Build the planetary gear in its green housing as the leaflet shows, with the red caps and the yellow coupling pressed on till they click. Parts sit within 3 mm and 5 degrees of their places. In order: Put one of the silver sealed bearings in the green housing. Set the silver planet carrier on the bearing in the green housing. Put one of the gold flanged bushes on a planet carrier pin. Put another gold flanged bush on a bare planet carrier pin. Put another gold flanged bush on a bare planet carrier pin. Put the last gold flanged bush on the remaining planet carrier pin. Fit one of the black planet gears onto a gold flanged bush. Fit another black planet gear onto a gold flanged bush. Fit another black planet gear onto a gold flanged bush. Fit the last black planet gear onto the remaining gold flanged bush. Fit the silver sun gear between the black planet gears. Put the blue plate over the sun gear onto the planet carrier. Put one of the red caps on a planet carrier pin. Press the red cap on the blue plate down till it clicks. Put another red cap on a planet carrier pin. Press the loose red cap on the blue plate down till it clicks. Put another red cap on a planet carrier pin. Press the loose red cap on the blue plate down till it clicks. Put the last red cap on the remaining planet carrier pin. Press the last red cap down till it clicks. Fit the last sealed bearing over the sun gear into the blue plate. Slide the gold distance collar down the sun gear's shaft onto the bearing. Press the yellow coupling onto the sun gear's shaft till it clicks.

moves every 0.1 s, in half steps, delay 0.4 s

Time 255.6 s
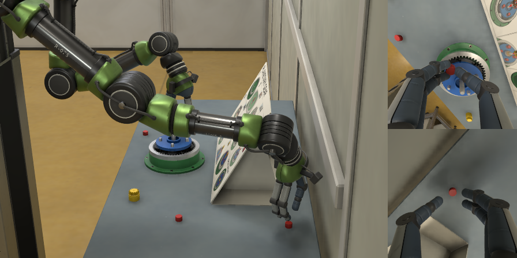C523 R554702588500600500434500425033t500474645i512525646m488525647e459628593 L483686698493600507576510436006t500512645i512488647m488489646e394660720

hold
hold
hold
hold
hold
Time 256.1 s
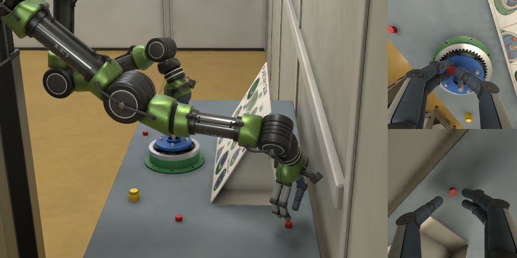C523 R554702588500600500434500425033t500474645i512525646m488525647e459628593 L481690694492599507577511437006t500512645i512488647m488489646e393660722

hold
L498500501
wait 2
L498502501
L496504501
L496508501
L496510501
L498510501
L498508501
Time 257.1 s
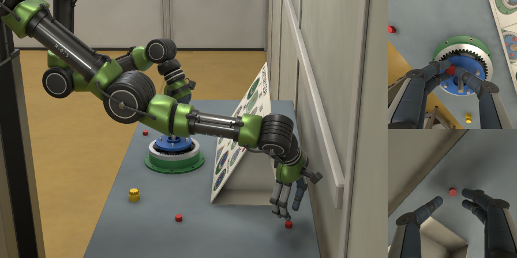C523 R554702588500600500434500425033t500474645i512525646m488525647e459628593 L481690694492599507577511437006t500512645i512488647m488489646e393660722

L498506501
L499506503
L499506503
L498506501
L498508501
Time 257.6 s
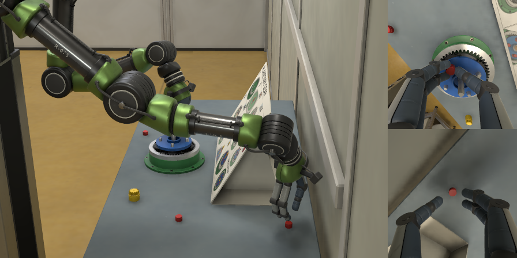C523 R554702588500600500434500425033t500474645i512525646m488525647e459628593 L481692694492599507577511437006t500512645i512488647m488489646e392660722

L498506501
L498504501
Lt500490496m500510496
hold
hold
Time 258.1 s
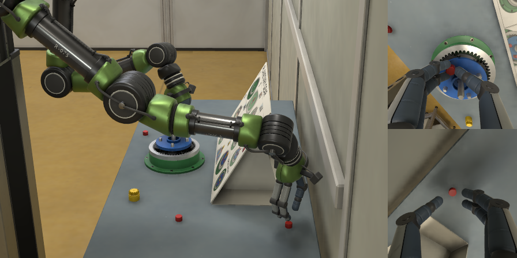C523 R554702588500600500434500425033t500474645i512525646m488525647e459628593 L481694694492599507577511437006t500512645i512488646m488490646e392660722

Lt500495498i500506498m500505498
Lt500499500i500500501m500499500
Lt500501500i500498500m500498500
Lt500503500i500497500m500497500
Lt500504500i500497499m500497500
Lt500507500i500495499m500494500
Lt500508500i500495499m500493500
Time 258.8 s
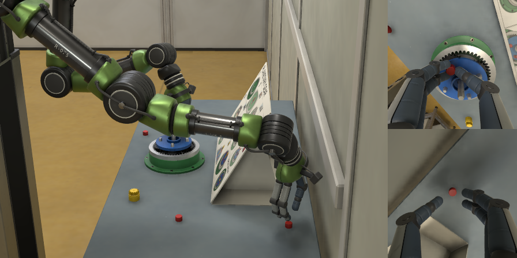C523 R554702588500600500434500425033t500474645i512525646m488525647e459628593 L481694694492599507577511437008t500513645i512487647m488489646e392660722

Lt500508501i500497500m500495500
Lt500507501m500498500
hold
Lt500505501
Lt500505502
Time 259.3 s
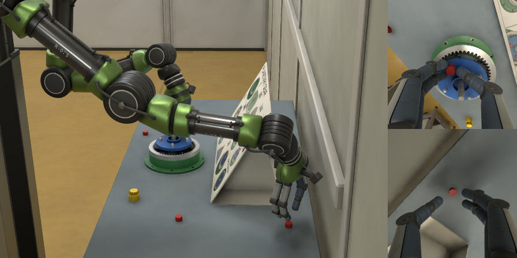C523 R554702588500600500434500425033t500474645i512525646m488525647e459628593 L481694694492599507577511437017t500517644i512482646m488483646e391660722

hold
Lt500504502
hold
hold
L498498501
L498490501t500502501
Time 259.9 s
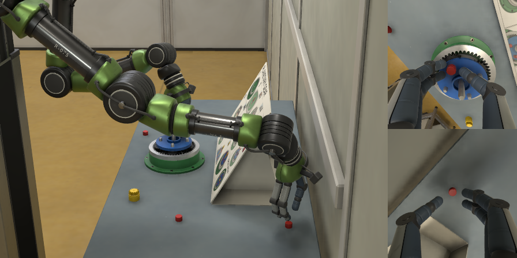C523 R554702588500600500434500425033t500474645i512525646m488525647e459628593 L481693694492599507577511437023t500521645i512481647m488481646e391660722

L498484501t500497499i500503499m500502499
L498478501499500498500t500491497i500506498m500506498
L494480502497500497500t500483493i500512496m500512496
L492484503495500493500t500498501i500501501m500501501
L491490505494500494500t500500501i500500501m500499501
L491492505493498492500t500495499i500505499m500504499
L492494507493498492500t500502501i500499501m500499501
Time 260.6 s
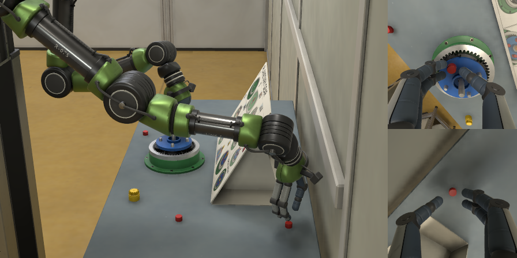C523 R554702588500600500434500425033t500474645i512525646m488525647e459628593 L481692694492599507577511437019t500519645i512483646m488483646e392660722

L492496507495500491500t500494498i500505499m500505499
L494496506495500493500t500503503i500499502m500499502
L495498504495500493500t500497499i500503499m500502499
L497498503t500487494i500511496m500510496
Lt500499500i500501500m500501500
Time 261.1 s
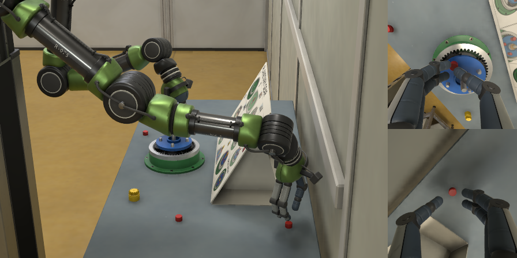C523 R554702588500600500434500425033t500474645i512525646m488525647e459628593 L480689695497600503578505437004t500510643i512489645m488489645e388659722

Lt500494498i500505499m500505499
Lt500504504i500499503m500498503
Lt500502503i500501502m500500502
Lt500501503i500501502m500500502
Lt500498502i500502501m500503501
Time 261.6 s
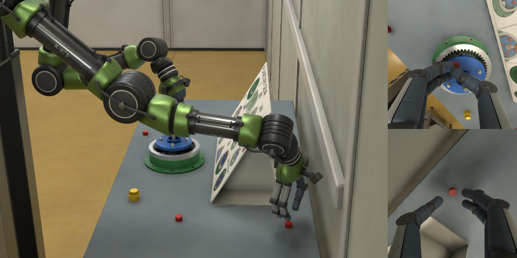C523 R554702588500600500434500425033t500474645i512525646m488525647e459628593 L480689696500600500578500437000t500504641i512495644m488494643e384658722

Lt500498499i500503499m500502499
L496502501t500488494i500511495m500510496
L496506501t500480488i500517491m500516492
L498508501t500472482i500523487m500522488
L498510501
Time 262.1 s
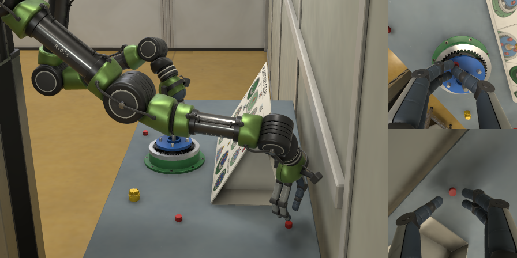C523 R554702588500600500434500425033t500474645i512525646m488525647e459628593 L480689696501600500578500437000t500506646i512495647m488494647e384658722

L498510501t500477484
L498510501t500482488i500517490m500516491
L498510501
L498510501
L498512501t500481487m500517491
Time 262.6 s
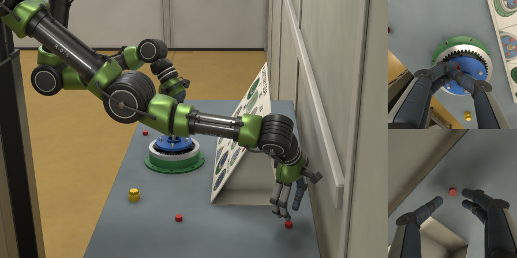C523 R554702588500600500434500425033t500474645i512525646m488525647e459628593 L479691696500600500578500437000t500498642i512500645m488499644e384658723

L500514500t500480486i500519489m500518490
L500512500t500483489i500517491m500515492
Lt500506505i500497502m500497502
Lt500517511i500486507m500488507
Lt500519511i500483508m500486508
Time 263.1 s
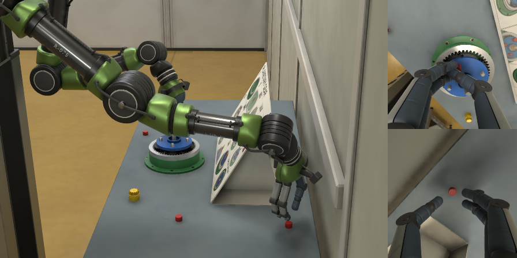C523 R554702588500600500434500425033t500474645i512525646m488525647e459628593 L479692696501600500578500437000t500495639i512503643m488502643e383658723

hold
hold
Lt500512506i500488506m500490505
Lt500511506i500489506
L496508501
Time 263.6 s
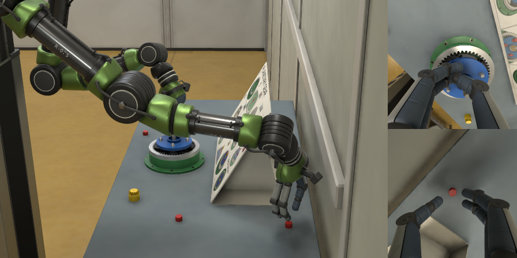C523 R554702588500600500434500425033t500474645i512525646m488525647e459628593 L480693696501600500578499437000t500492639i512508640m488507641e383658723

L496512501t500512506i500488506
L496514501t500513506m500489505
L496516499
L496518499
Lt500510505i500490505m500492504
L496518499t500508505i500492505m500494504
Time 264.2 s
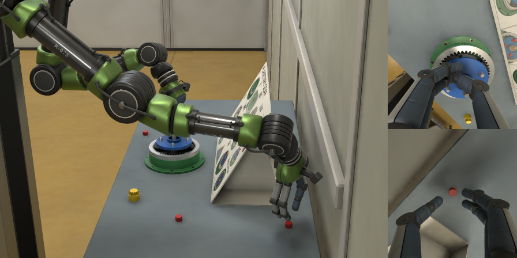C523 R554702588500600500434500425033t500474645i512525646m488525647e459628593 L480693696501600500578499437000t500492639i512508641m488507642e383658723

L495518498t500506504i500493504m500495503
hold
Lt500511506i500489506m500490505
Lm500490505
Lt500510505i500489506m500491505
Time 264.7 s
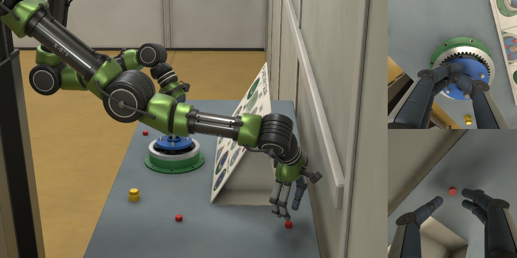C523 R554702588500600500434500425033t500474645i512525646m488525647e460628594 L480693696502600500578499437000t500492639i512509640m488507641e383658723

L495518498t500509505i500490506m500492505
L495520498
L495522498t500508505
L495524498t500509505
hold
Lt500510505m500491505
hold
L494524496t500509505m500492505
Lt500506503i500493504m500495504
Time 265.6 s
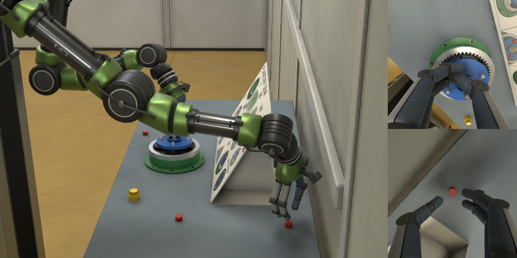C523 R554702588500600500434500425033t500474645i512525646m488525647e460628593 L480694696502600500578498437000t500492639i512509640m488507640e383658723

Lt500505503
L494522496
L495516498t500503502i500494505m500496503
L495510498t500502502i500495505m500497503
L495504498
L495498498t500504503i500493505m500495504
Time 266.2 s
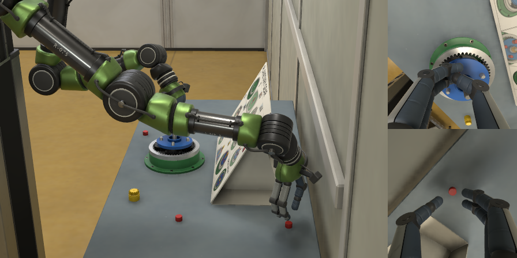C523 R554702588500600500434500425033t500474645i512525646m488525647e460628593 L480694696502600500578498438000t500491638i512510638m488508639e382658723

L495494498t500512506i500487507m500489506
L496488499t500514507i500486508m500488506
L496484501
L497482503
L497480503
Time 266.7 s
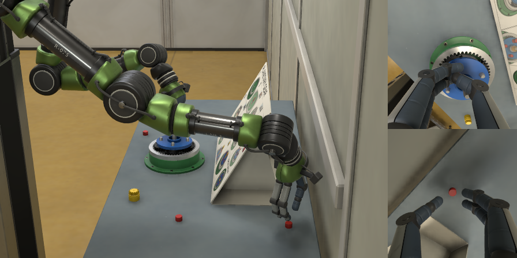C523 R554702588500600500434500425033t500474645i512525646m488525647e459628593 L480693696501600500578499437000t500491639i512510639m488508641e383658723

L499482503i500489504m500490504
Lt500517506i500485504m500486504
Lt500523506i500481504m500480504
Lt500522505i500477504m500477504
Lt500524506i500479505m500479505
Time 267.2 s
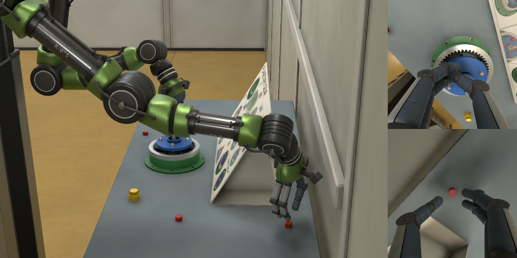C523 R554702588500600500434500425033t500474645i512525646m488525647e459628593 L479690696501600500578500437000t500494640i512506643m488505643e384658722

Lt500524507i500477506m500478506
Li500478507
hold
Lt500509502
hold
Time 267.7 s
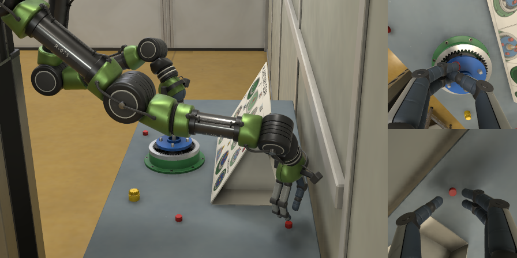C523 R554702588500600500434500425033t500474645i512525646m488525647e459628593 L479689696501600500578500437000t500499639i512500640m488499641e384658722

L499500498
L503500497
L508502493
L510508492
L508512493
L503516497
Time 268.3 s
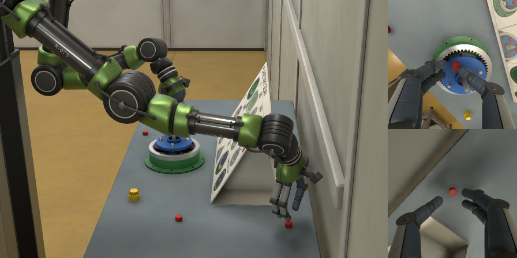C523 R554702588500600500434500425033t500474645i512525646m488525647e459628593 L480690696501600500578500437022t500520645i512481646m488481646e384658722

L502516499
L500516500
L500514500
hold
hold
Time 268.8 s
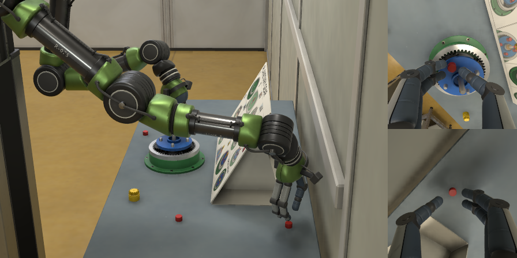C523 R554702588500600500434500425033t500474645i512525646m488525647e459628593 L481691694500600500578500437022t500520645i512481646m488481646e386658723

hold
hold
Lt500495500i500505500m500505500
hold
Lt500495500
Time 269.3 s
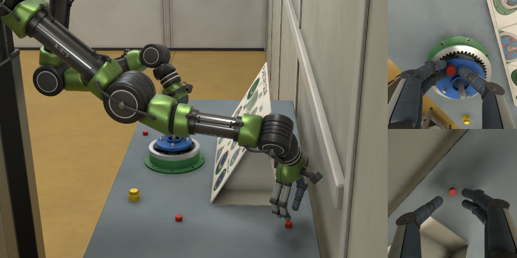C523 R554702588500600500434500425033t500474645i512525646m488525647e459628593 L482694694500600500578500437022t500520645i512481646m488481646e385658723

Lt500495500i500505500m500505500
Lt500495500i500505500m500505500
Lt500499500i500505500m500501500
Lt500498499i500501499m500502499
Lt500495497i500503498m500504498
Lt500495498i500502499
L498498501i500502499
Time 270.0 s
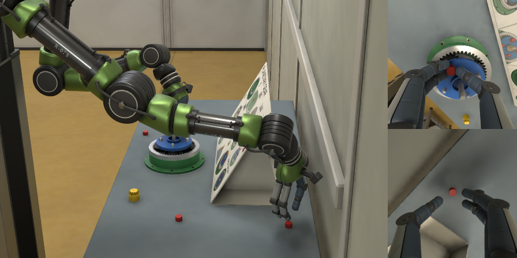C523 R554702588500600500434500425033t500474645i512525646m488525647e459628593 L482694694501600500578500437010t500514646i512487647m488486647e385658723

L498496501
L498494501
L497494499i500503499
L497494499
L497494499t500495498
Lt500494498i500504499m500505499
L498494501
hold
Lm500505498
hold
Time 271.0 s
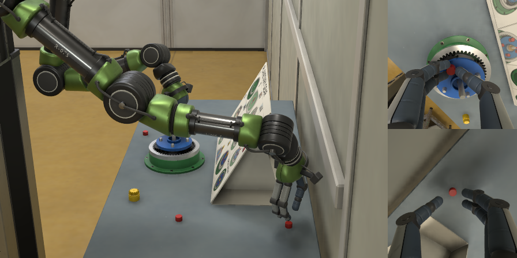C523 R554702588500600500434500425033t500474645i512525646m488525647e459628593 L481693694500600500578500437009t500513645i512488646m488487647e385658723

Lt500495498i500503499m500504498
Lt500498499i500501499m500502499
Lt500501500i500499500m500499500
Lt500502500i500498500m500498500
Lt500503500i500497500m500497500
Lt500504500i500496500m500496500
Lt500505500i500495500m500495500
Lm500497500
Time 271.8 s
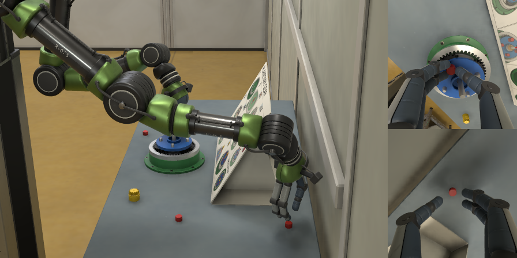C523 R554702588500600500434500425033t500474645i512525646m488525647e459628593 L482693694501600500578500437010t500514646i512487647m488486647e385658723

hold
hold
hold
L496494501
L496484501
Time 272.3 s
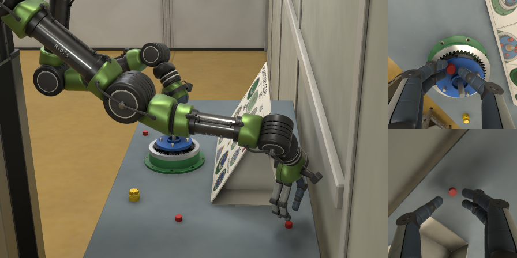C523 R554702588500600500434500425033t500474645i512525646m488525647e459628593 L482693694501600500578500437022t500520646i512481647m488481647e386658723

L496470501
L499458503t500501500i500499500
L505456513500502500500
L511464526
L516476539500504500500t500501500i500499500m500499500
L520484544500504500500
L522492549500504500500t500502500i500498500m500498500
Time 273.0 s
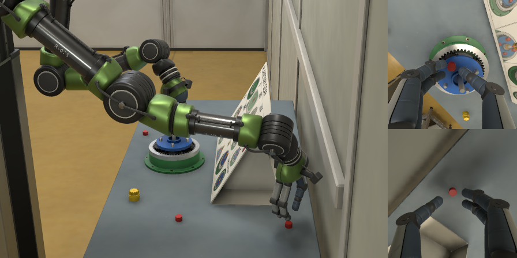C523 R554702588500600500434500425033t500474645i512525646m488525647e459628593 L481689694501600500578500437022t500520646i512481647m488481647e386659722

L526496552500504500500t500501500i500499500
L529498562500506500500t500502500i500497500m500497500
L535498572500506500500t500501500i500499500m500499500
L540500587500508500500t500503500i500497500m500497500
L548500602500508500500t500501500i500499500m500499500
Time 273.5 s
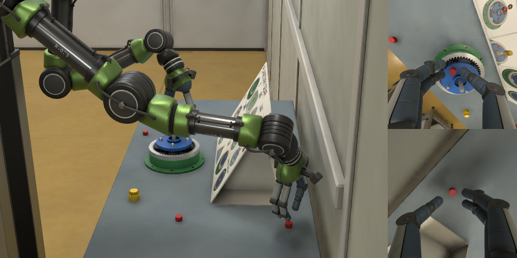C523 R554702588500600500434500425033t500474645i512525646m488525647e459628593 L485684701501600500576500436025t500522646i512480647m488480647e391660719

L552500613502510499500t500504500i500496500m500496500
L556500618502510499500t500501500i500499500m500499500
L560502617502512499500t500505500i500495500m500495500
L568504609502512499500t500501500i500499500m500499500
L579506599502512499500t500505500i500495500m500495500
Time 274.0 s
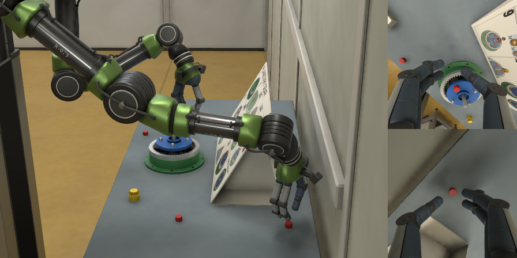C523 R554702588500600500434500425033t500474645i512525646m488525647e459628593 L492684716500600499573499432031t500525646i512477647m488477647e399661717

L589508587500510500500t500500499i500499499m500499499
L600508570500510500500t500504499i500496499m500496499
L609508554500510500500t500501500i500499500m500499500
L615506535502512499500t500504500i500496500m500496500
L618506519502512499500t500502500i500498500m500498500
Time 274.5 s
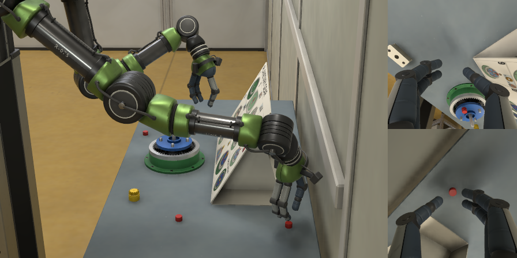C523 R554702588500600500434500425033t500474645i512525646m488525647e459628593 L505685738501600500568499427038t500528646i512473647m488473647e417660722

L616506502502510499500t500503500i500497500m500497500
L615508494501508497500
L607508489501508497500i500498500m500498500
Rt500501500i500499500m500498500 L600506487501508497500t500501500
R496504499t500503499i500498500m500497499 L587504487499508498500
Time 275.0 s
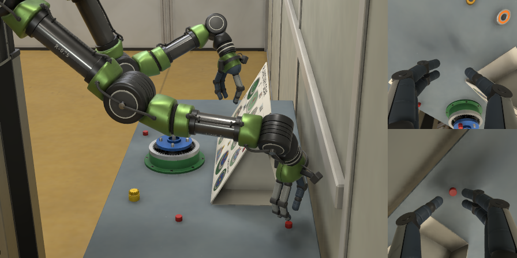C523 R554702588500600500434500425033t500474645i512525646m488525647e459628594 L529687749500600500562500421047t500533645i512469646m488469647e443653732

R496512501t500501500i500500501m500499500 L577504489499506498500t500501500i500499500m500499500
R496522501t500502500i500499500m500498500 L568508488
R496526501t500509497i500494498m500493498 L561512486501504497500
R498526501t500500501i500499500m500499500 L551520488
R497522499t500507498i500493498m500494498 L540530487500504500500
